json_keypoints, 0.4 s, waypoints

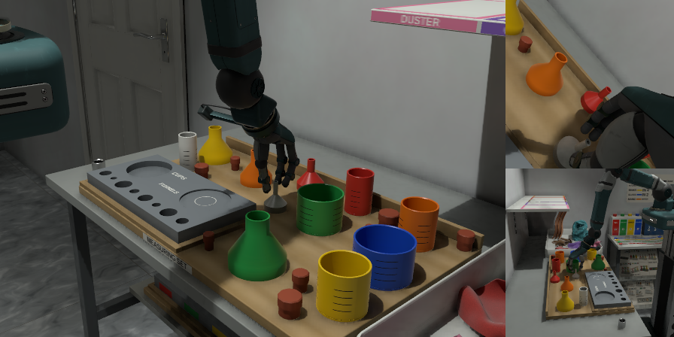R 587 109 76, 0 0 -100, 98 17 0, 27, tips 15 26 125, 21 68 125, 4 68 125. Base. Camera -62 -587 477, 61 71 -37, 76 -65 1
{"arm": {"points": [587.0, 109.1, 195.5, 564.0, 105.2, 75.4, 610.5, 113.4, 75.6], "thumb": [14.7, 25.8, 124.5], "index": [21.1, 67.8, 125.3], "middle": [4.2, 68.3, 125.4]}, "base": [0.0, 0.0, 0.000]}

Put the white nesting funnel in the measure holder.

{"arm": {"points": [587.1, 109.2, 190.4, 564.2, 105.4, 70.3, 611.1, 113.7, 70.5], "thumb": [14.9, 25.4, 124.6], "index": [21.0, 67.9, 125.6], "middle": [4.2, 68.2, 125.4]}, "base": [0.2, 0.0, 0.000]}
